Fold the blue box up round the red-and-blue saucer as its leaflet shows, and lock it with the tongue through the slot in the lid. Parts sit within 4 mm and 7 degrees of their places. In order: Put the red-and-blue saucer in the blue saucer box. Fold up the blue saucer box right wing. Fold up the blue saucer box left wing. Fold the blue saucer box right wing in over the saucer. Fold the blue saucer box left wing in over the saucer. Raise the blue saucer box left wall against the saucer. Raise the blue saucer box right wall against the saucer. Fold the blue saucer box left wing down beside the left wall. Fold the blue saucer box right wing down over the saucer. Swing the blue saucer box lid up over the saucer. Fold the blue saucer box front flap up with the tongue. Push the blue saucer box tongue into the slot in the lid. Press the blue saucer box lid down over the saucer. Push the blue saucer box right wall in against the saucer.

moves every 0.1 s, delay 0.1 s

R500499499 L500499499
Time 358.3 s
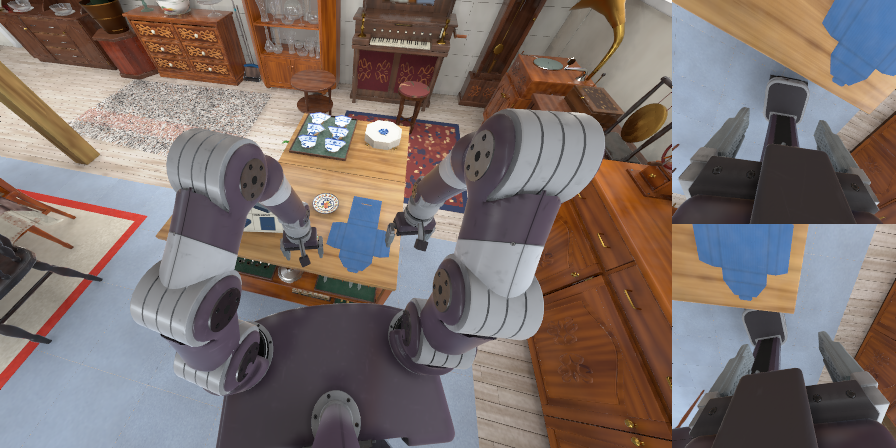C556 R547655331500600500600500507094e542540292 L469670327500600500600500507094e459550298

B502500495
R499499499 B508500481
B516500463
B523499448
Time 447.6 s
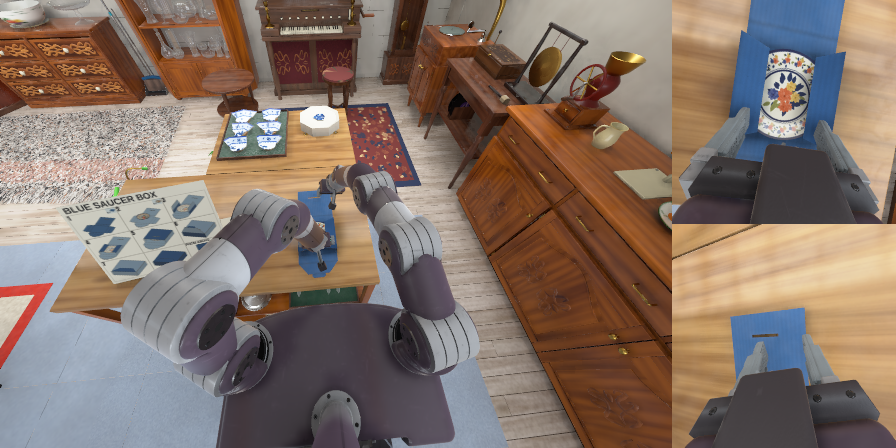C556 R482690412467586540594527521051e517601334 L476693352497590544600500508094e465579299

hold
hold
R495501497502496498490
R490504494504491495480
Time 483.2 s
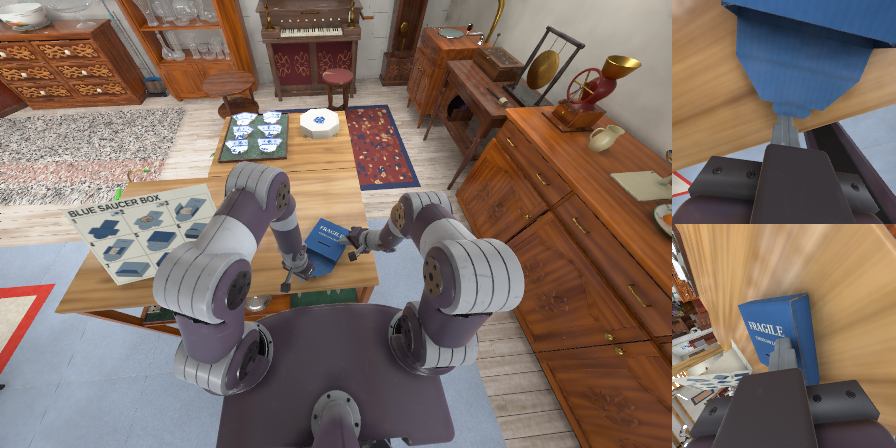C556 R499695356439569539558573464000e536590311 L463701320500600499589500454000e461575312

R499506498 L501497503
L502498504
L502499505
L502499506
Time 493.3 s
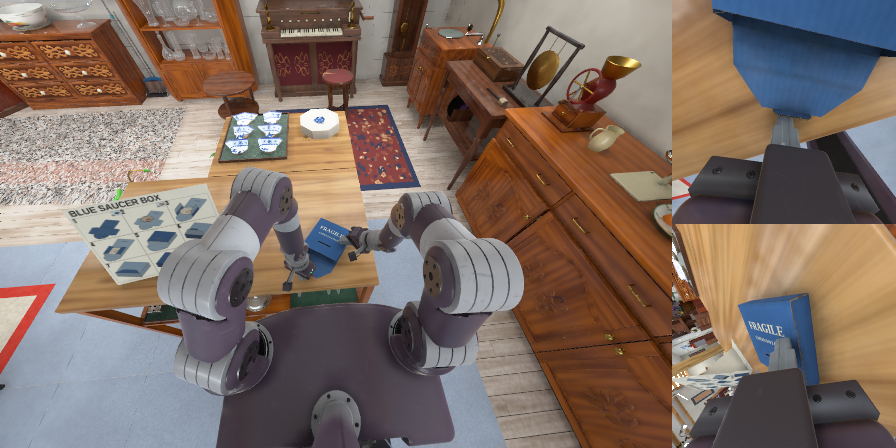C556 R499695356439569539558573464000e536591311 L464705323500600500588500453000e462579314

L501496502
L501494502
L501492502
L501491502
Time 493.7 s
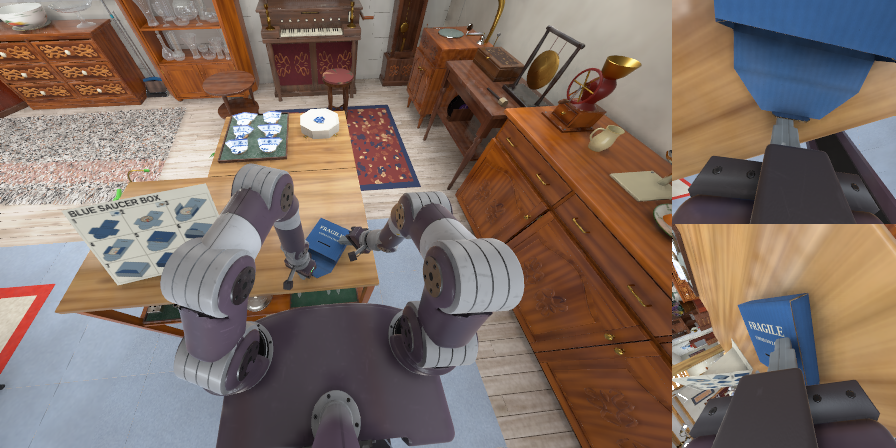C556 R499695356439569539558573464000e536591311 L464703323500600500588500453000e462576314

L502491503
L502492504
L501495503
L500498501
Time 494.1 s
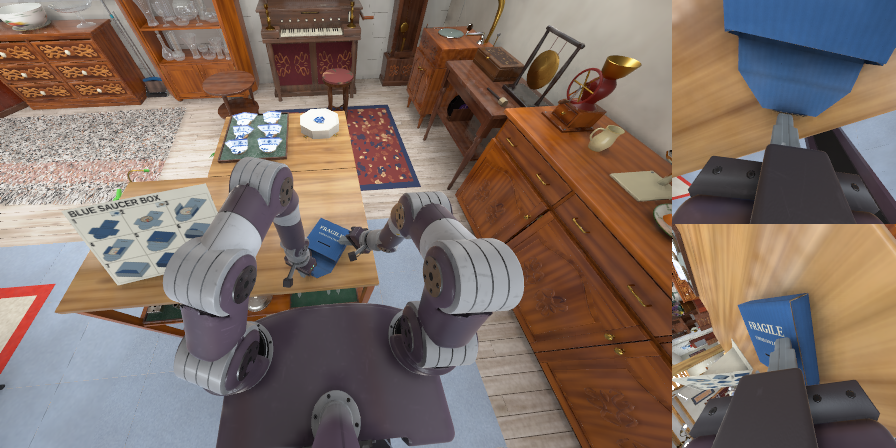C556 R499695356438569539558573464000e536591311 L465700324500600500588500453000e462573315

hold
hold
hold
hold
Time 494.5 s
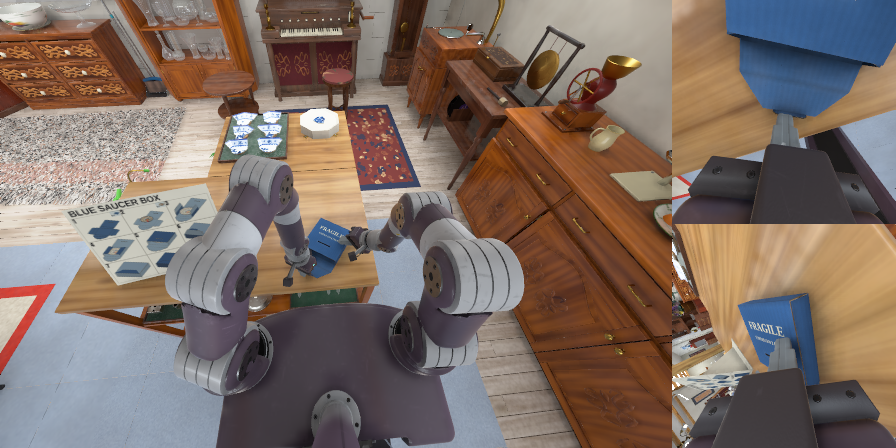C556 R499695356438569539558573464000e536591311 L465700324500600500588500453000e462573315

hold
L499498498
L498498496
L497500494
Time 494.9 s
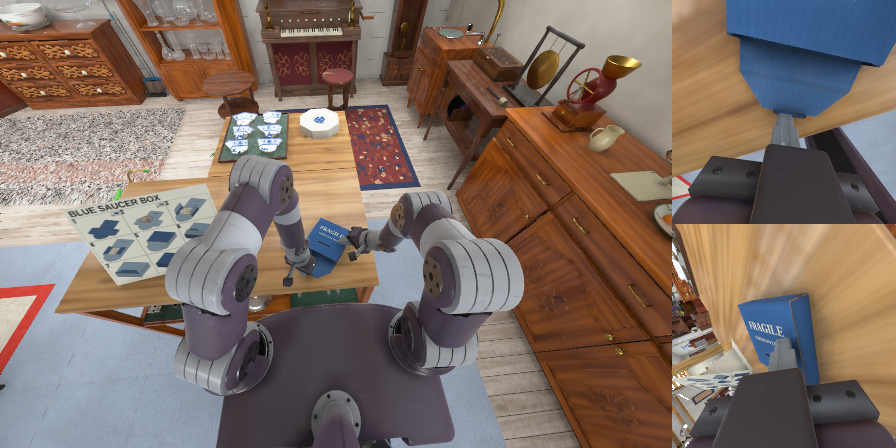C556 R499695356438569539558573464000e536591311 L465699324500600500588500453000e462573314

L496504493
L496509495
L497512499
L500511501
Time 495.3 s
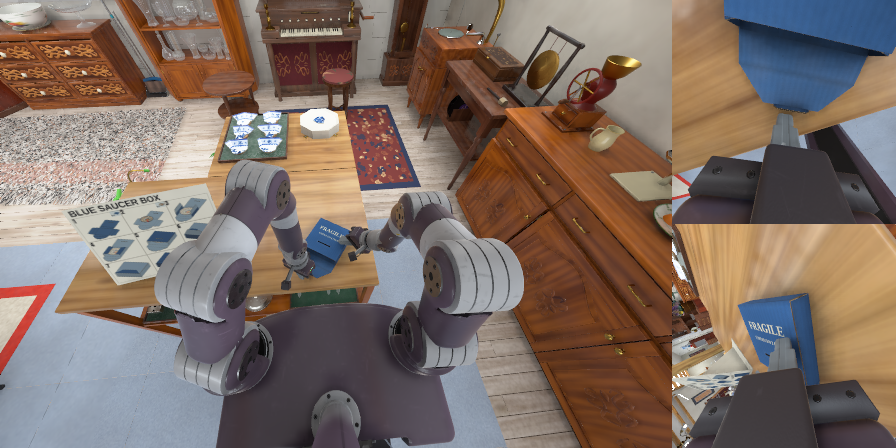C556 R499695356438569539558573464000e536591311 L463702322500600500588500453000e461576313

L502509501
L502505500
hold
hold
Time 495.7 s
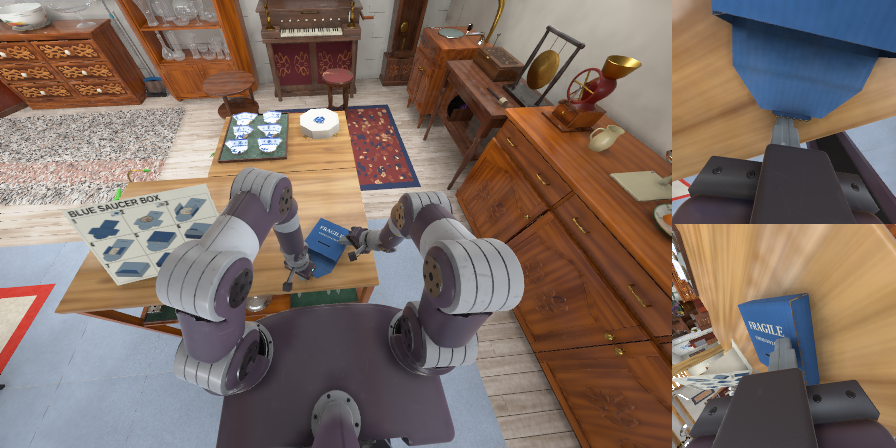C556 R499695356438569539558573464000e536591311 L464705322500600500588500453000e461579313

L500501501
L501501502
hold
L502501503
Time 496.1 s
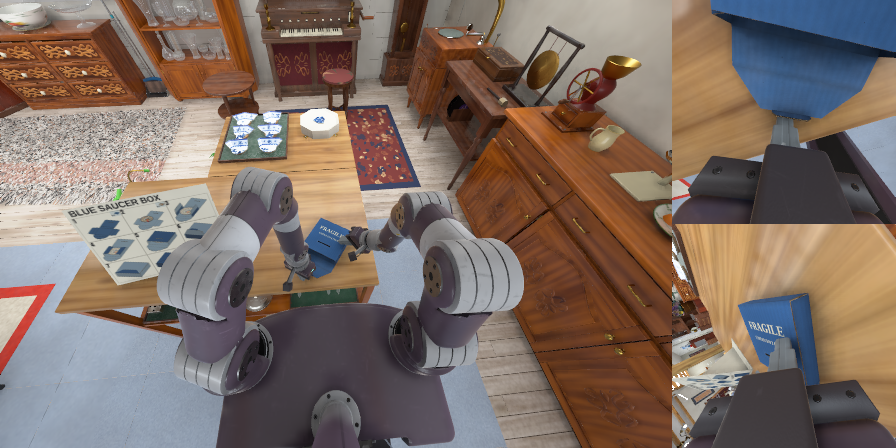C556 R499695356439569539558573464000e536591311 L464705322500600500588500453000e462579314

L502500503
L502498504
L502497502
L501495502
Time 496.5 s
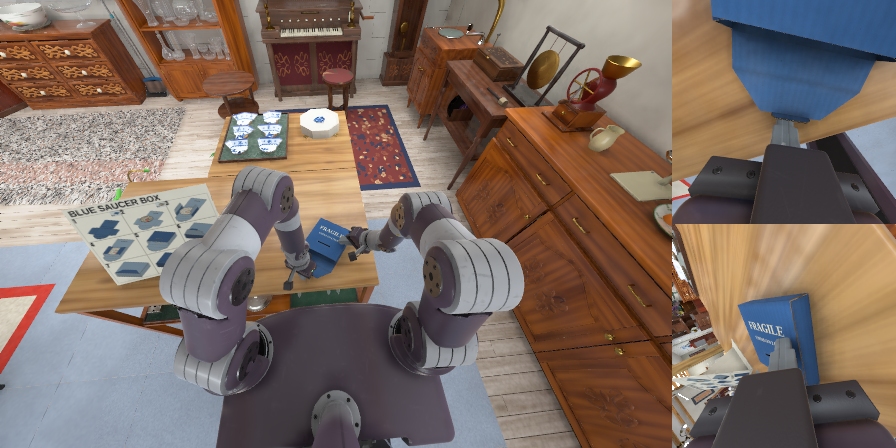C556 R499695356439569539558573464000e536591311 L464704323500600500588500453000e462578314

L502494503
L502493504
L502493505
L502493505
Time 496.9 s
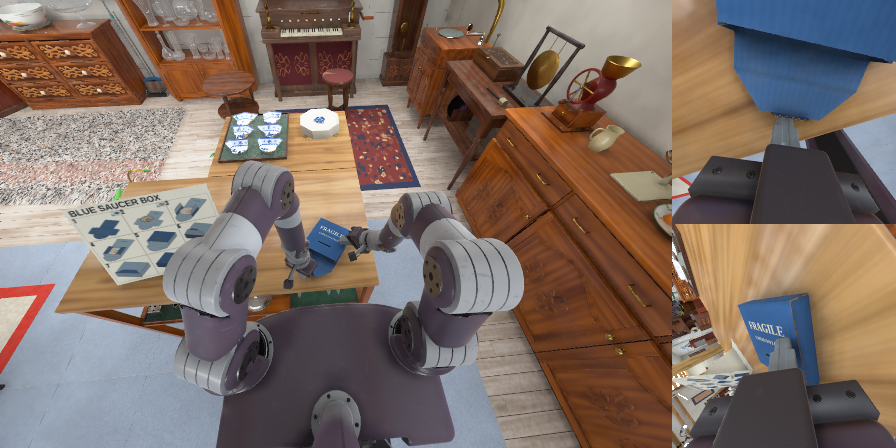C556 R499695356439569539558573464000e536591311 L465702323499600500588500453000e463576315

L502495505
hold
hold
hold
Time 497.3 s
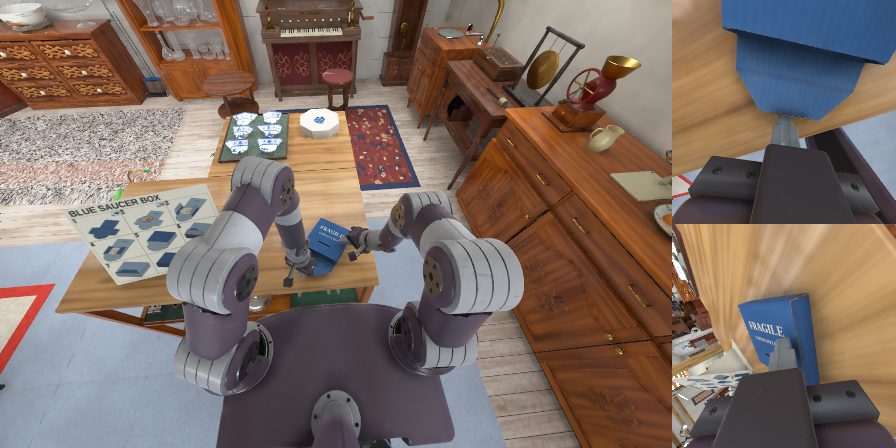C556 R499695356439569539558573464000e536591311 L465701324499600499588500453000e463574316

L502497504
L502495505
L502494506
L503494506
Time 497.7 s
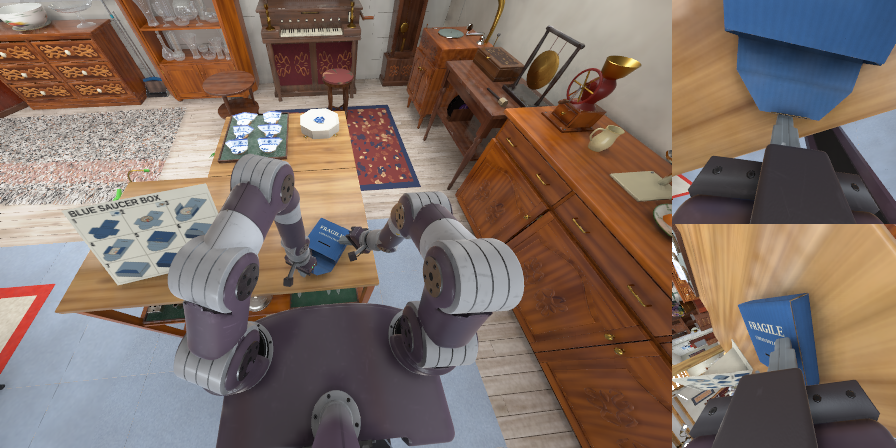C556 R499695357439569539558573464000e536591311 L465699324499600499588500453000e463573316

L503494508
L504495509
L505495510
L506496511
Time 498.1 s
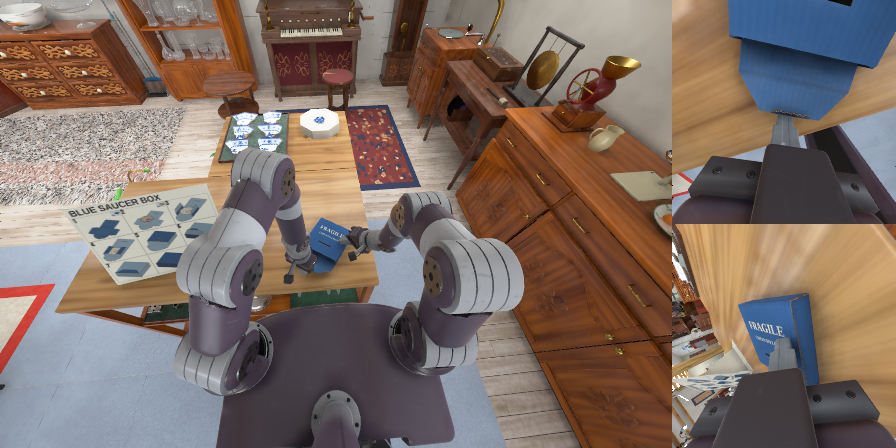C556 R499695357439569540558573464000e536591311 L466697326499600499588500453000e464571318

L507496512
L506497511
L504498510
L504498509
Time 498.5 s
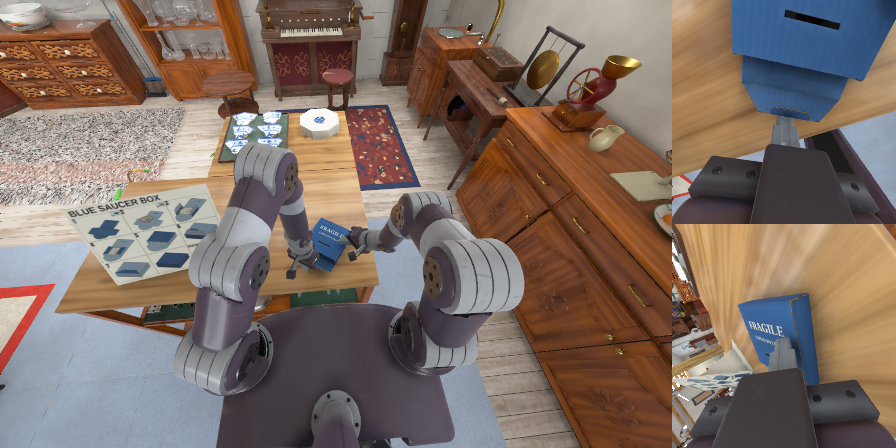C556 R499695356439569539558573464000e536591311 L468696329499600500588501453000e465570319

L503498506
hold
hold
hold
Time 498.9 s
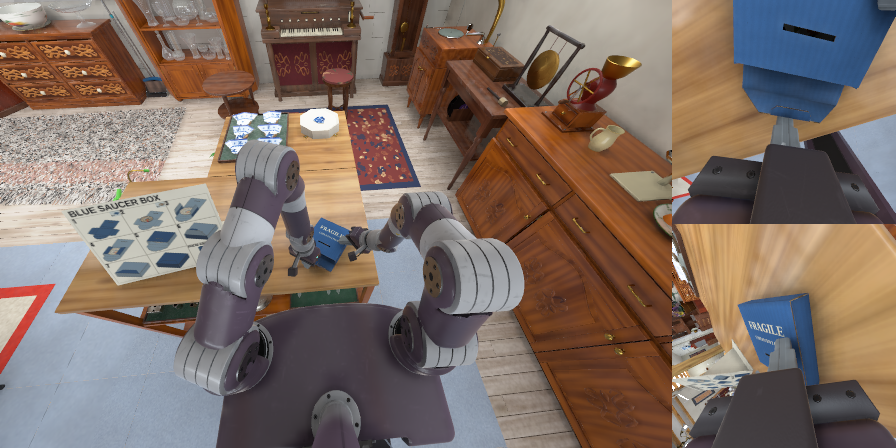C556 R499695356439569539558573464000e536591311 L468695330499600500588501453000e465569320

L500499503
L501498505500501500500
L502498506
L504496507
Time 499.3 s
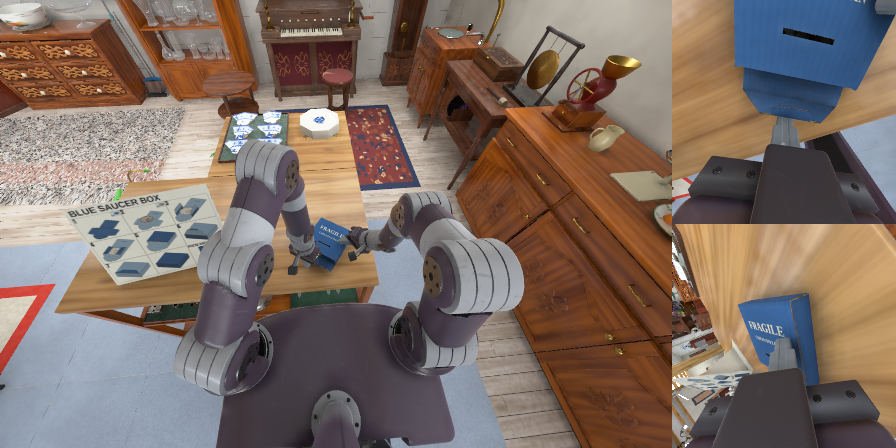C556 R499695356439568539558573464000e536591311 L469695332499600500588501452000e465569320

L504494508
L504493509
L504492510
L505492512
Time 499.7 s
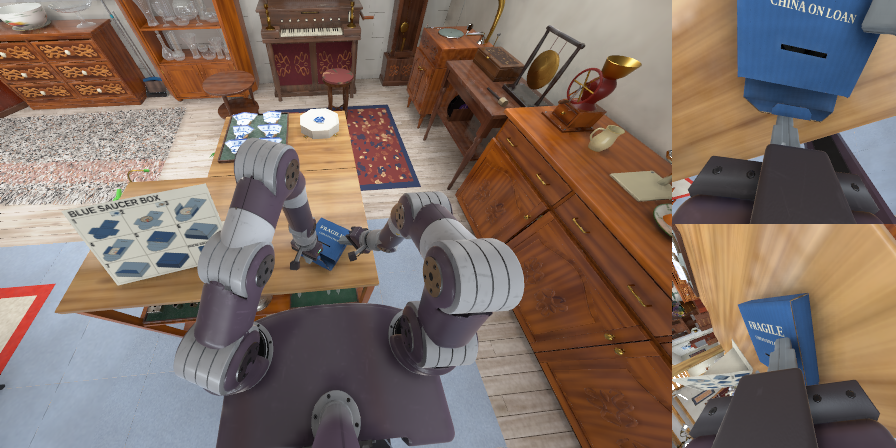C556 R499695356439569539558573464000e536591311 L470692335499600500588501452000e465568319

L507493512
L508495511
L507497511
L506498512
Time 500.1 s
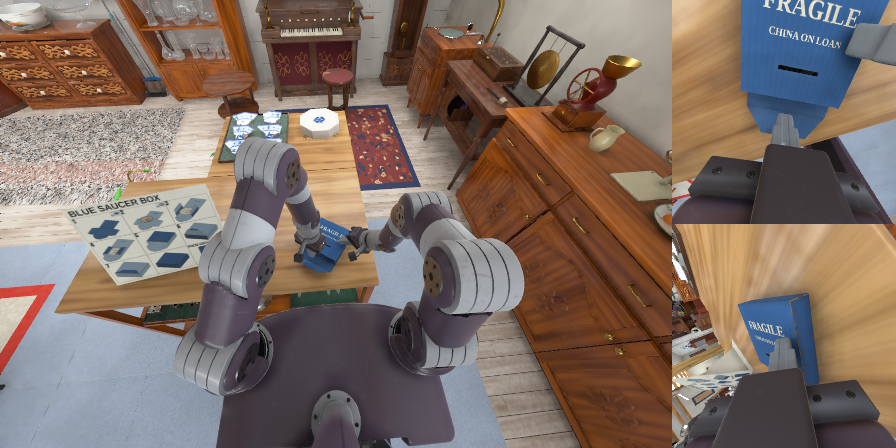C556 R499695356439568539558573464000e536591311 L473690340499600500588501452000e466567318

L505499511
L505500510
L505502509
L505502509
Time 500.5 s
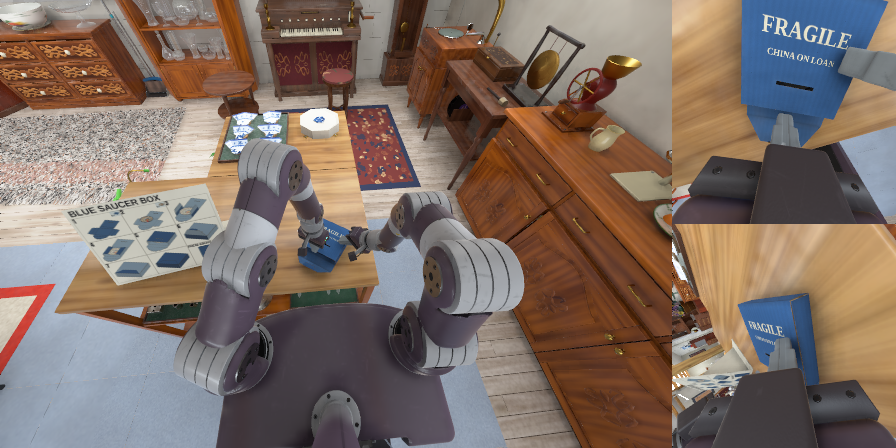C556 R499695356439569539558573464000e536591311 L476690345499600500588501452000e467569319

L503501506
hold
hold
hold
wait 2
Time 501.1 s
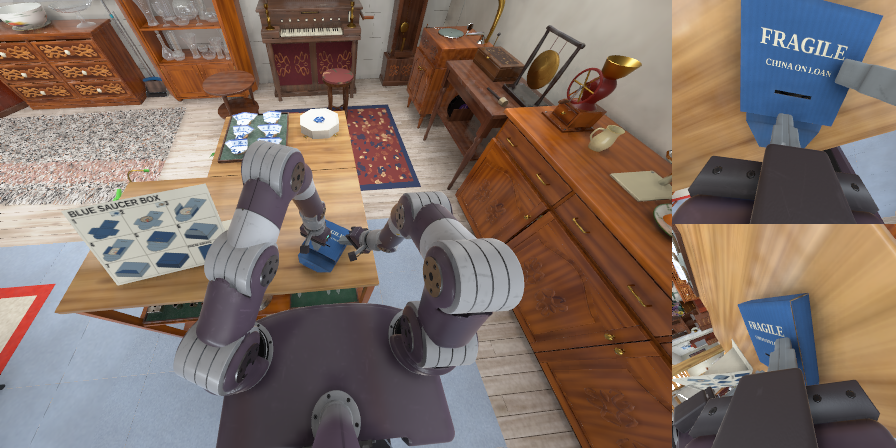C556 R499695356438568539558573464000e536591311 L476691346499600500588501452000e467570319

L499500499
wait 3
L494498488
L488498478
L485499473
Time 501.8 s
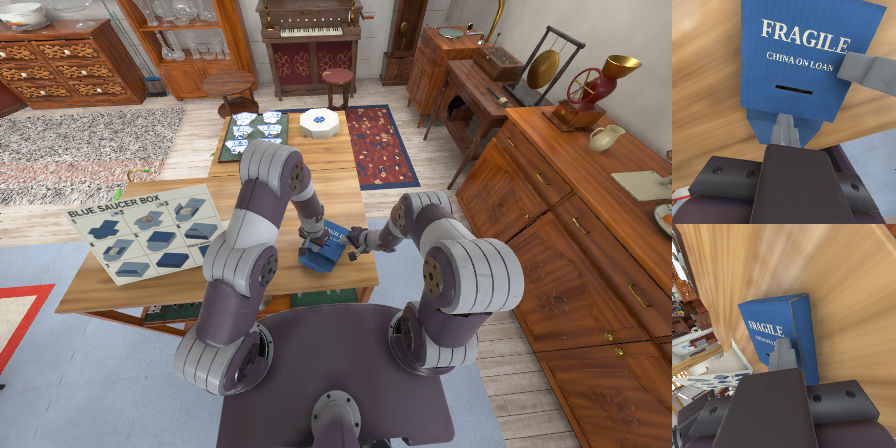C556 R499695356438568539558573464000e536591311 L474690342499600501588501452000e466568318

L485501473
L485501473
L486501475
L488502478
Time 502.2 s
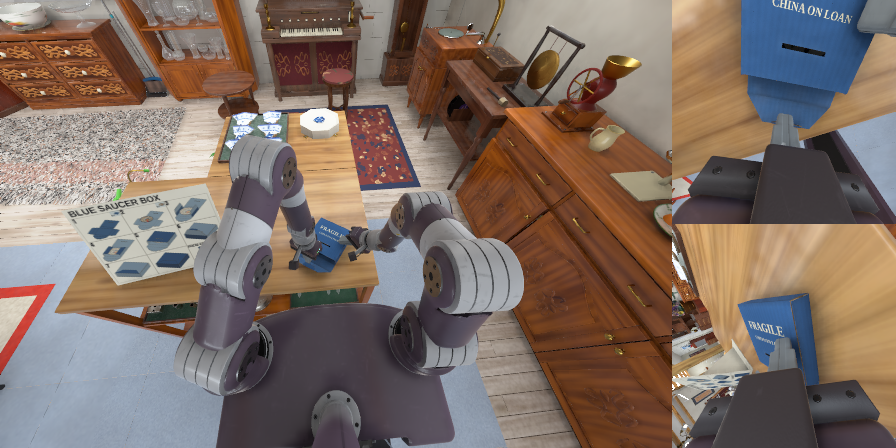C556 R499695356438568539558573464000e536591311 L468691331500600501588501452000e464565317

L490504483
L492508486e495507493
L494511489
L496515492
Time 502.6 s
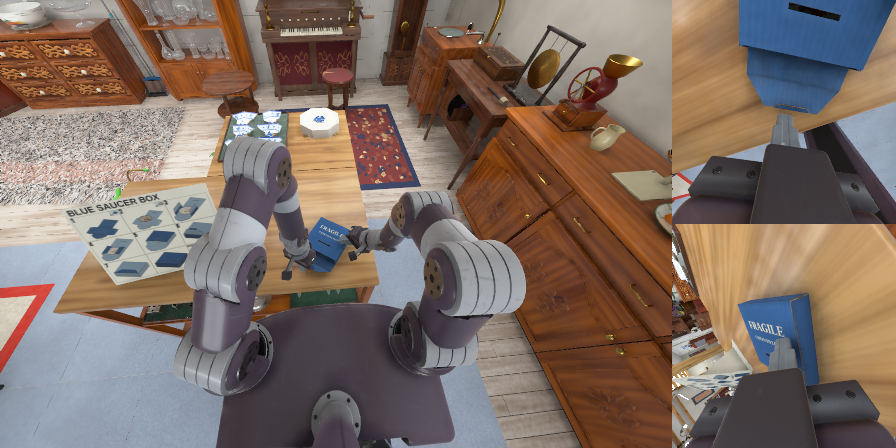C556 R499692356439569539558573464000e536588310 L465692325500600500588500452000e462565316

R499506497 L499516497
L501517500
L501514502
L501510503
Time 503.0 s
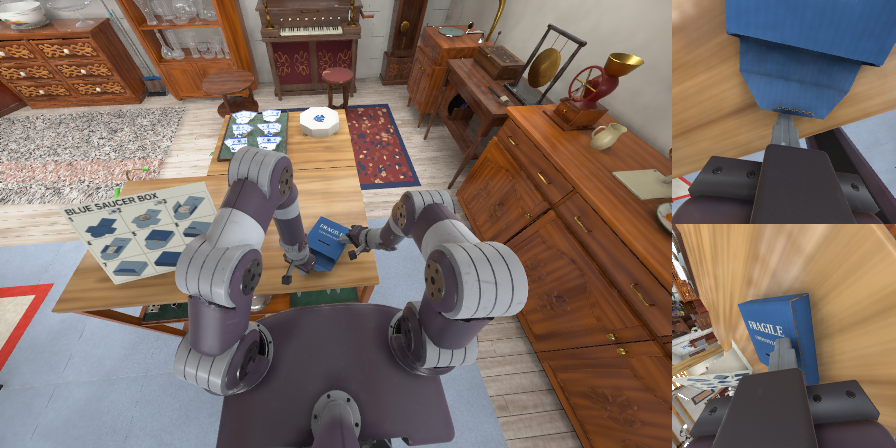C556 R499693356439569539558573464000e536588310 L465699324500600500588500452000e463572317

L502506504
L503502504
L503499505
L503497505
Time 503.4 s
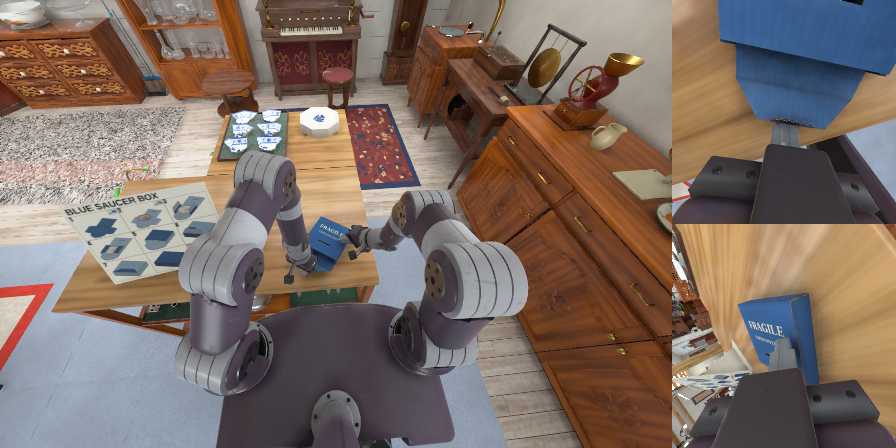C556 R499693356439568539558573464000e536588310 L466700326500600500588500452000e463574319

L503496506
L503496507
L503496507
L503497508e504497505
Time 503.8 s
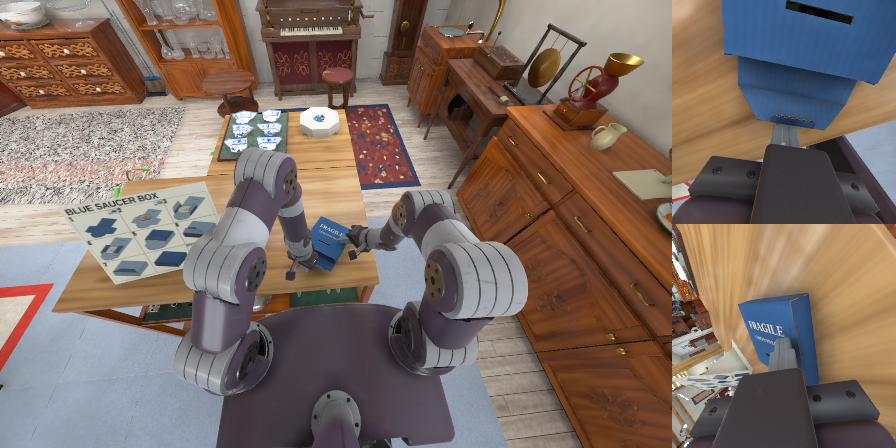C556 R499693356438568539558573464000e536588310 L467698329500600500588500452000e464572319

L503497508
L503497508
L502498506
L503496506
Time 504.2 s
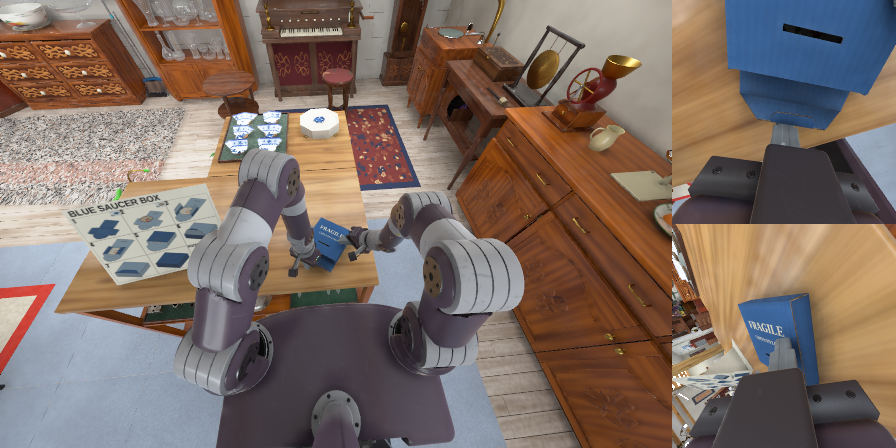C556 R499695356438568539558573464000e536590311 L468699332499600500588501452000e465573320

L503496505
L503496504
L502497504
hold
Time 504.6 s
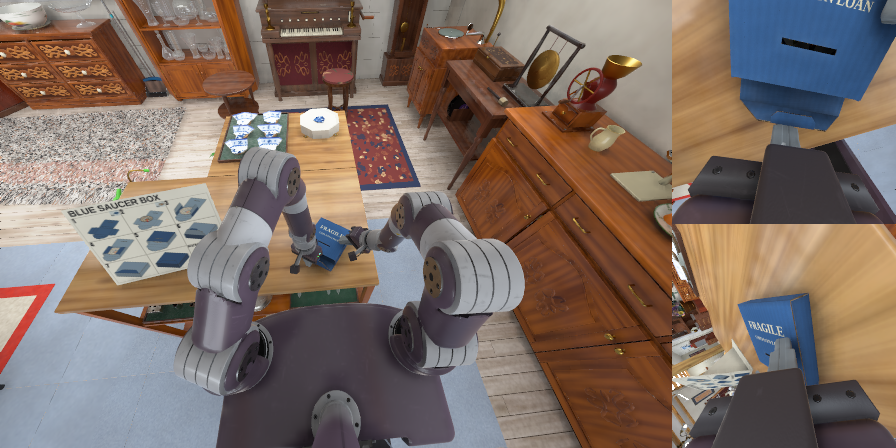C556 R499695356438568539558573464000e536590311 L469698333499600500588501452000e465573319

hold
hold
L500497501
L500496502
L501496504
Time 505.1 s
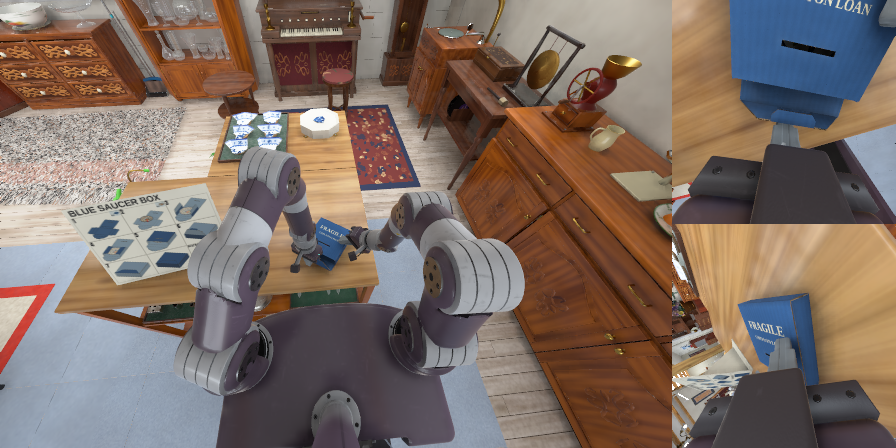C556 R499695356439568539558573464000e536590311 L469697334499600500588501452000e465572319

L502496505
L503496505
L503497505
L502497505
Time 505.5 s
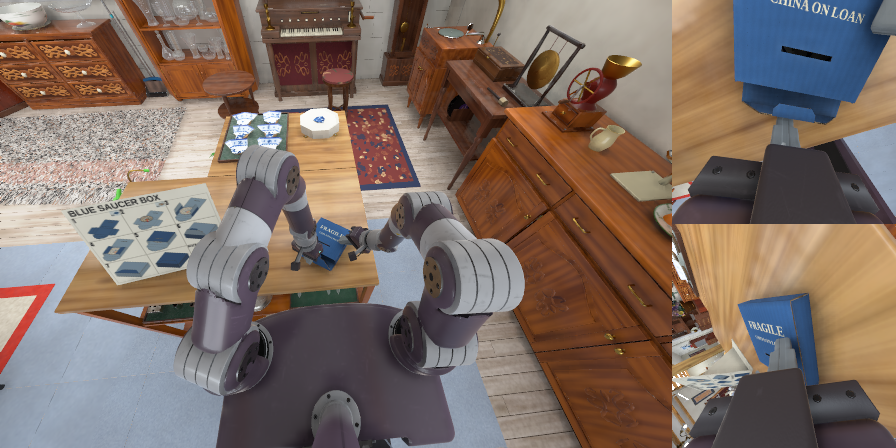C556 R499695356439568539558573464000e536590311 L470696335499600500588501452000e465571319

L502497505
L503497505
L503497505
L503497505
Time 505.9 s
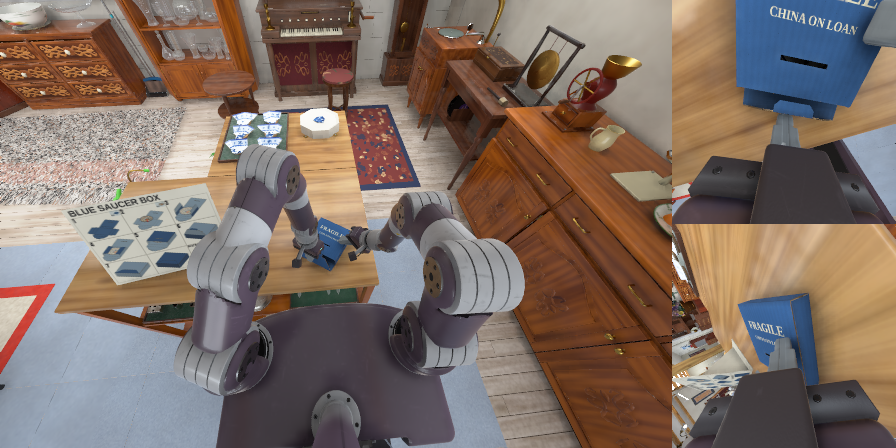C556 R499695356438568539558573464000e536590311 L471695337499600500588501452000e465571318

L503498505
hold
hold
hold
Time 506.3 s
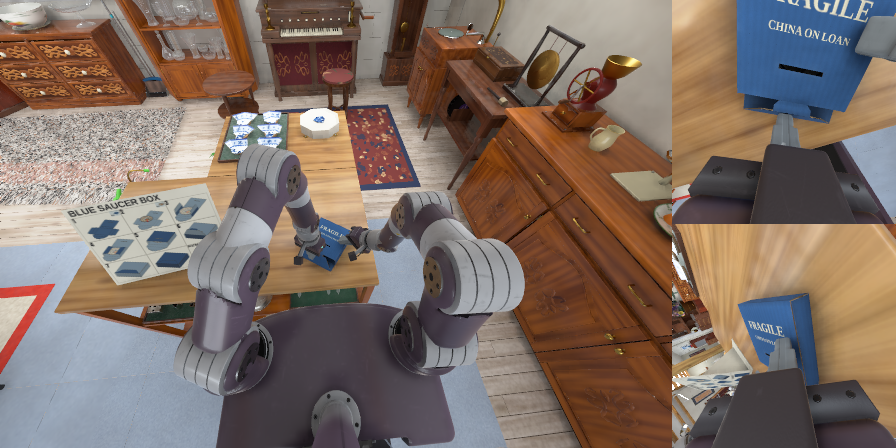C556 R499695356438568539558573464000e536590311 L472694338499600500588501452000e466570318

L498502494
L497505489
L498508487
L499510487
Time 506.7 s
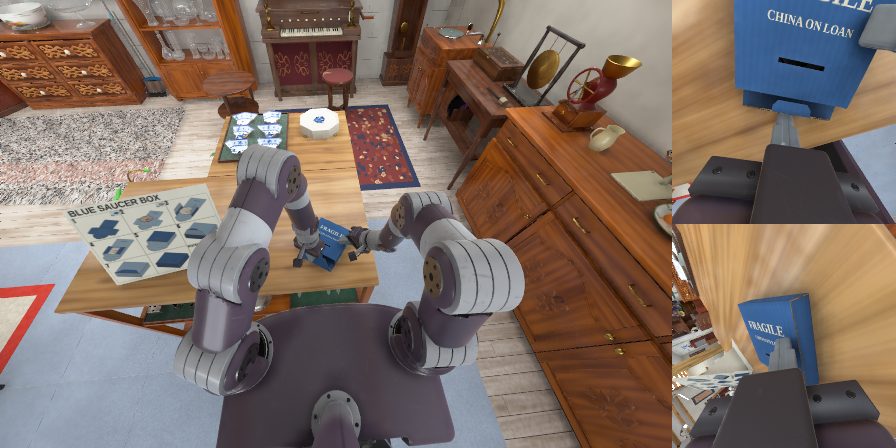C556 R499695356438568539558573464000e536590311 L471695336499600500588501452000e466571318

L499512487
L500513489
L502512492
L503511494
